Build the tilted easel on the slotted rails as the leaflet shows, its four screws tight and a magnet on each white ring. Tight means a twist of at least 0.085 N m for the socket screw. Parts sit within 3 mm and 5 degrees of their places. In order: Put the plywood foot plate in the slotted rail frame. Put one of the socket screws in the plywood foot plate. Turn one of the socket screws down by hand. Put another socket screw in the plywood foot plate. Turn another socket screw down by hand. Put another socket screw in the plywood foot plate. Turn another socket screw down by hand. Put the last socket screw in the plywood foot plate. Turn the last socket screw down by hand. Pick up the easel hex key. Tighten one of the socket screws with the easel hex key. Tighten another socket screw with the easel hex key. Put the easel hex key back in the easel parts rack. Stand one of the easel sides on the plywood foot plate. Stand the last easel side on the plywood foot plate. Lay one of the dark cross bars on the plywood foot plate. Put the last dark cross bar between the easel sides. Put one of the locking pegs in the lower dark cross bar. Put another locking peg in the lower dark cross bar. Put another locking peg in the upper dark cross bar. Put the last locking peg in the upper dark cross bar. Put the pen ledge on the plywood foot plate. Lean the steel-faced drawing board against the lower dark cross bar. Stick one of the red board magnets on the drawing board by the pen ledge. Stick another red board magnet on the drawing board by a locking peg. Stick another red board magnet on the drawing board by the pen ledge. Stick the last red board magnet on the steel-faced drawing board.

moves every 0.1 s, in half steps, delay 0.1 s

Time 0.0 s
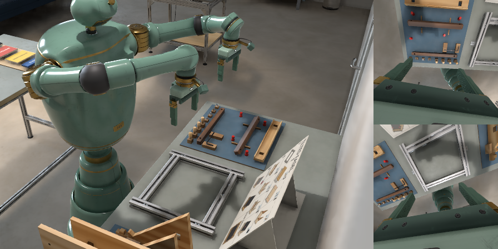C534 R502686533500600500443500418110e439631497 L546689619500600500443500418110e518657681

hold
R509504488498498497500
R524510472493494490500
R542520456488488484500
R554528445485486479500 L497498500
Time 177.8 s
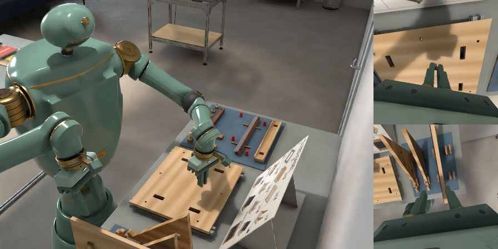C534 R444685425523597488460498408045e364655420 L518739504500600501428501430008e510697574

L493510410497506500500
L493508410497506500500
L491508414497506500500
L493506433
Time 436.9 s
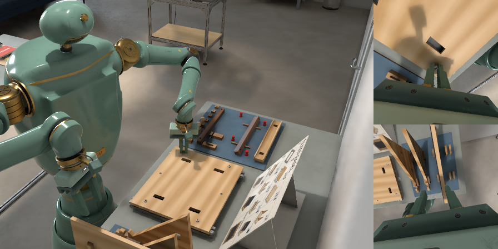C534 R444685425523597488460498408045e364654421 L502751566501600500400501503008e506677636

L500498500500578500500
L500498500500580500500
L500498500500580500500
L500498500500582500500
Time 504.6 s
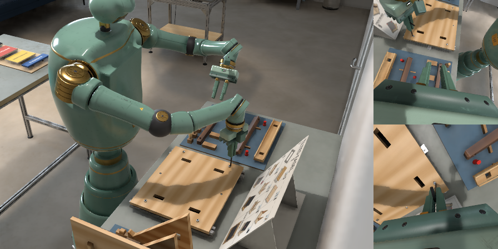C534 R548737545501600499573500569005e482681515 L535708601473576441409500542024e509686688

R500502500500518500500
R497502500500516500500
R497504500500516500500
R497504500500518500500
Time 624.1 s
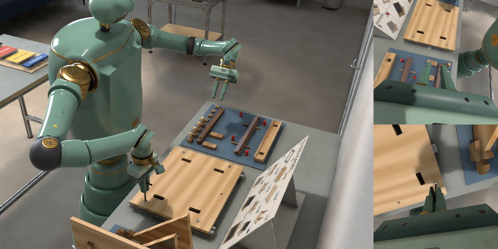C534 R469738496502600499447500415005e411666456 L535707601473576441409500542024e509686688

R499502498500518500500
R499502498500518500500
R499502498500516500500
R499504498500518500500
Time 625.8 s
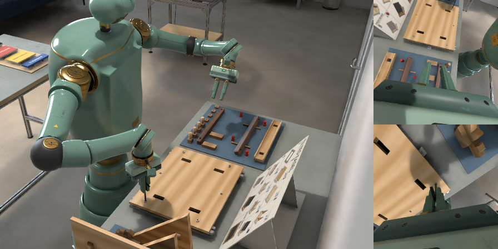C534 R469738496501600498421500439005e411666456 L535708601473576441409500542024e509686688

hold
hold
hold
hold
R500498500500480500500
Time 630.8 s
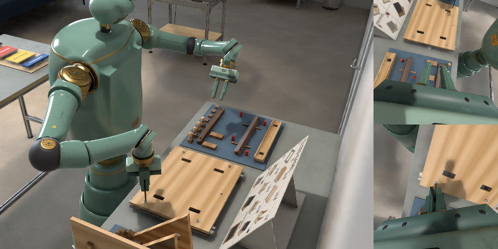C534 R470737496500600502599499514005e410667456 L535707601473576441409500542024e509686688

R498504501
R498504501
hold
hold
hold
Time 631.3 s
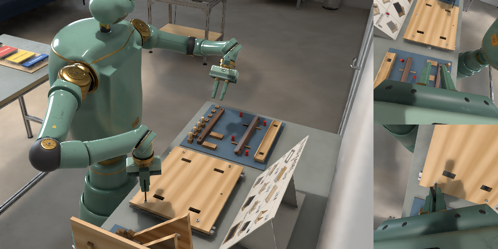C534 R470737496501600502599499514005e410667456 L535707601473576441409500542024e509686688

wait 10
R500498500
R500496500
R500494500
R500492500
R500492500
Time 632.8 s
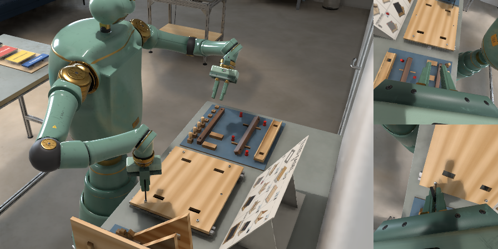C534 R470736496500600502599499514005e410667456 L535707601473576441409500542024e509686688

hold
hold
hold
R498500501500482500500
R498500501499450498500
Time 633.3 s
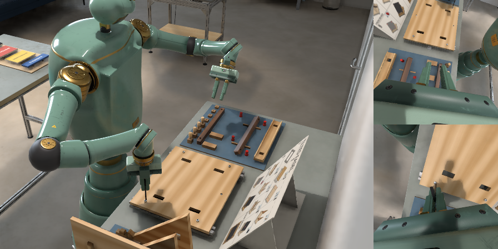C534 R470736496500600502599499513005e410667455 L535707601473576441409500542024e509686688

R497498500499428498500
R499498498500422500500
R499500498500438500500
R498500501500468500500
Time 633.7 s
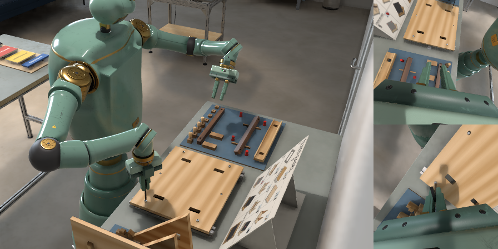C534 R470735495500600502583499556005e410667456 L535707601473576441409500542024e509686688

hold
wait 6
R498500501
hold
hold
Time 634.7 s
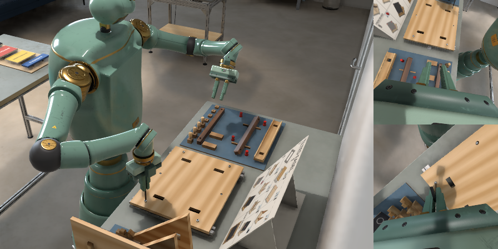C534 R469736496500600502575499567005e410668456 L535707601473576441409500542024e509686688

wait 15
R498500501
R498502501
R500504500
R499504498
R499504498
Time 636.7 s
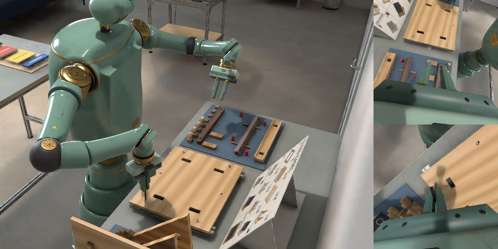C534 R469736496499600502575499567005e410668456 L535707601473576441409500542024e509686688

R498504501
R498504501
R500504500
R500504500
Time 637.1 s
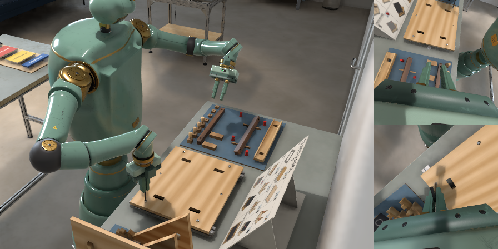C534 R469737496500600502575499567005e410668456 L535707601473576441409500542024e509686688

R500504500
R500504500
hold
R500504500
hold
hold
hold
R500502500
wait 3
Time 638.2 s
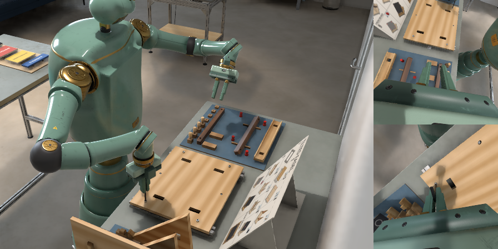C534 R469738496499600502575499567005e410669456 L535707601473576441409500542024e509686688

R500504500
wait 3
R499502498
hold
hold
R500504500
hold
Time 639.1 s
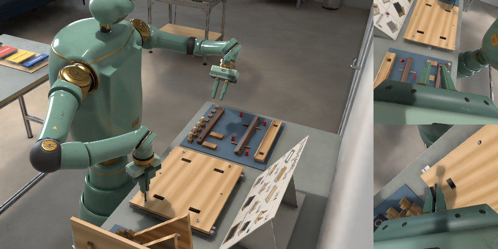C534 R469738496500600502575499567005e410668456 L535707601473576441409500542024e509686688

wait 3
R497502500
hold
hold
R500504500
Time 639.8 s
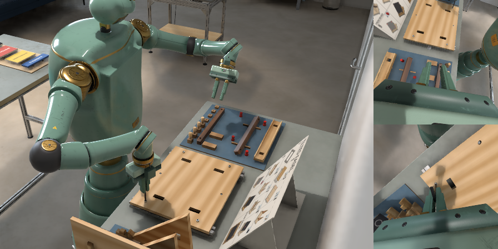C534 R469738496500600502575499567005e410668456 L535708601473576441409500542024e509686688

R500506500
hold
hold
R498506501500508500500
R498506501500522500500
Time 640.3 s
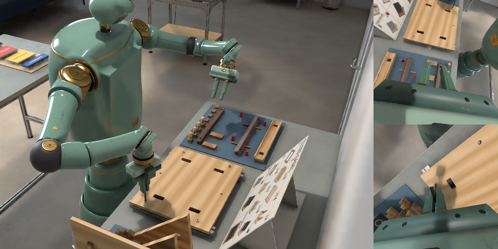C534 R469738496500600502575499567005e410669456 L535707601473576441409500542024e509686688

R498506501500532500500
R500506500501536502500
R500506500501538502500
R498506501500538500500
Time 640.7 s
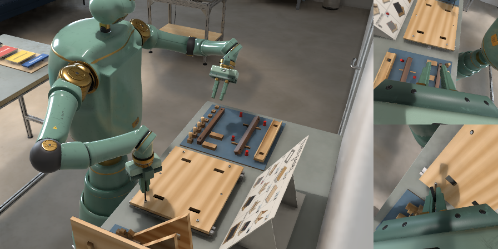C534 R469738496500600502588499547005e410668456 L535707601473576441409500542024e509686688

R497506500502538499500
R499506498503536500500
R500506500501538502500
R498508501498538501500
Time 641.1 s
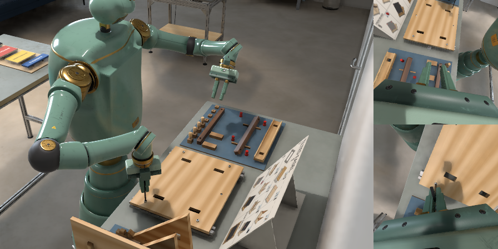C534 R469738496501600503598499522005e409668456 L535707601473576441409500542024e509686688

R500506500500536500500
R497506500502536499500
R499506498501538502500
R499506498501538502500
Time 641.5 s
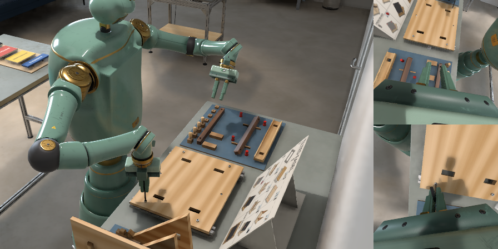C534 R469738496502600502600498495005e409668456 L535707601473576441409500542024e509686688

R500506500501538502500
R500506500500538500500
R500508500500538500500
R500506500500536500500
